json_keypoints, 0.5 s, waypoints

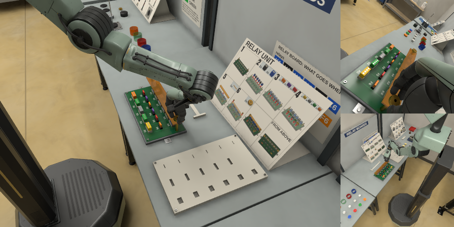R 534 -268 90, 0 0 -100, -1 100 0, 21, tips 20 36 149, 31 76 150, 8 76 149, -14 48 80. Base. Camera 228 -876 784, 30 64 -71, 91 -42 -1
{"arm": {"points": [533.6, -268.0, 210.1, 533.9, -288.7, 90.1, 533.6, -247.3, 90.1], "thumb": [19.9, 35.7, 148.6], "index": [31.0, 76.4, 149.5], "middle": [8.0, 76.1, 149.3], "ring": [-13.6, 48.1, 79.6]}, "base": [0.0, 0.0, 0.000]}

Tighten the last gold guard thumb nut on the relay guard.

{"arm": {"points": [533.1, -266.6, 209.7, 526.9, -277.4, 89.7, 539.7, -256.7, 89.7], "thumb": [20.2, 46.4, 146.1], "index": [30.1, 71.5, 148.8], "middle": [8.0, 71.5, 148.1], "ring": [-13.6, 48.6, 76.7]}}
